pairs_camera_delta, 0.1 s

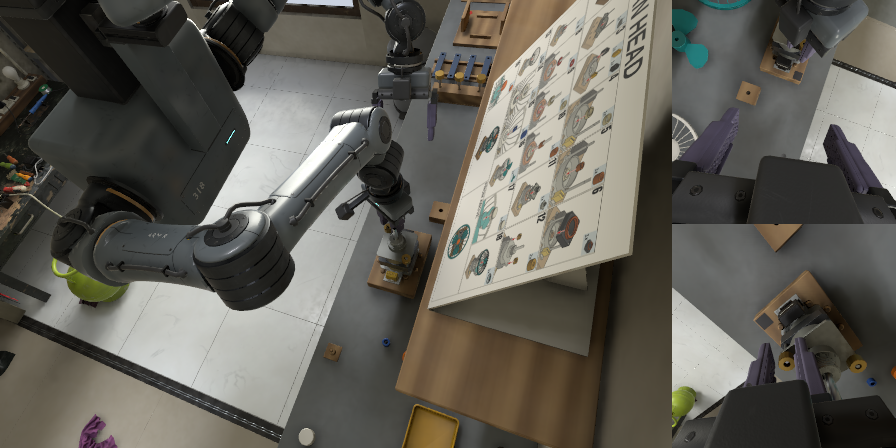R 117 -2 912, 20 48 85, 61 62 -49, 24. L 139 -185 881, 8 86 51, -96 -7 27, 94. Base. Camera 907, -20 -48 -85

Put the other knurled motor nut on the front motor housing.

R: position x=+0 y=+0 z=+0 rotation rx=-1.4 ry=-3.4 rz=-6.0 grip=+7 | L: position x=+0 y=+0 z=+0 | base forward=+0 left=+0 turn_left=+0.0
